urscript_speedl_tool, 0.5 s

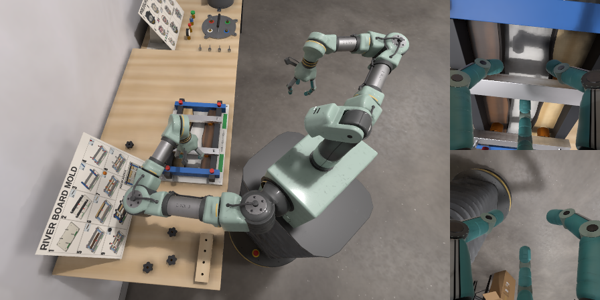R 329 832 712, 0 100 0, 91 1 40, 64, tips 0 -40 147, 35 20 147, -35 20 146. L -159 924 430, 6 100 2, -86 6 -51, 65, tips 0 40 147, 35 -20 147, -36 -20 147. Base. Camera 1002, -1 90 43, 100 1 0

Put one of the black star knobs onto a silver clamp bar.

speedl(in_tool([0.000, 0.000, 0.000, 0.00, 0.00, 0.00]), a=5) # right
rq_move(140) # right
set_thumb([0.000, 0.000, 0.000]) # right
set_index([0.000, 0.000, 0.000]) # right
set_middle([0.000, 0.000, 0.000]) # right
speedl(in_tool([0.000, -0.001, -0.061, 0.00, 0.00, 0.00]), a=5) # left
rq_move(140) # left
set_thumb([0.000, 0.000, 0.000]) # left
set_index([0.000, 0.000, 0.000]) # left
set_middle([0.000, 0.000, 0.000]) # left
set_base([0.000, 0.000, 0.000])
